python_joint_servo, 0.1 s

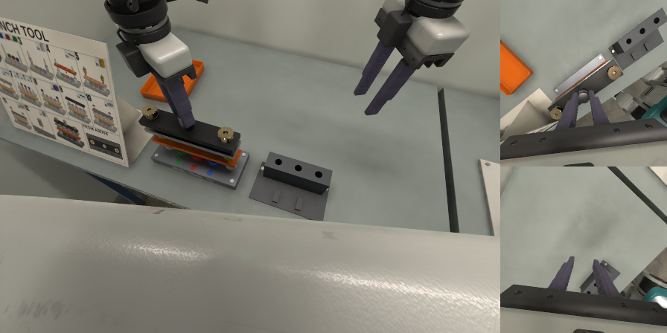R joints 126 37 -126 97 -63 75 123, 479 -210 197, 0 0 -100, -97 -24 0, 46. L joints 107 43 -99 112 -77 88 -156, 412 168 185, 0 0 -100, -69 -72 0, 26. Torso joints 408. Base. Head 5 62. Camera 134 6 508, 47 4 -88, 9 -100 0
right.servo_j([2.191, 0.639, -2.203, 1.686, -1.099, 1.314, 2.154])
right.gripper.move(0.046)
left.servo_j([1.875, 0.751, -1.734, 1.959, -1.351, 1.530, -2.717])
left.gripper.move(0.026)
torso.move(0.408)
base.move(0.000, 0.000, 0.000)
head.move(0.087, 1.083)

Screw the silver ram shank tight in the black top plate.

right.servo_j([2.192, 0.638, -2.203, 1.685, -1.097, 1.315, 2.154])
left.servo_j([1.877, 0.751, -1.735, 1.958, -1.350, 1.530, -2.807])
left.gripper.move(0.038)
